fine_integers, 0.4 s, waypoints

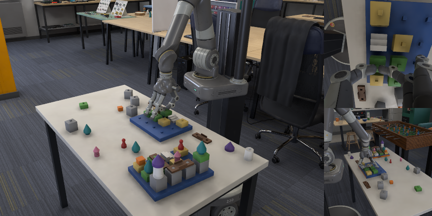R 363 155 62, -1 0 -100, 96 29 -1, 2, tips 0 -16 158, 30 108 171, 0 10 160, -30 102 174. Base. Camera 854 1399 684, -32 -85 -42, -94 35 0
36312,15543,6194,-18675,-25205,61,242,0,-1554,15838,3034,10760,17059,0,1018,16015,-3034,10158,17421,0,0,0

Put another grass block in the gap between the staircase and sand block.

36303,15491,5753,-18674,-25205,62,0,0,-1195,15663,3034,10849,17019,0,418,15690,-3034,10756,16988,16,1,-1
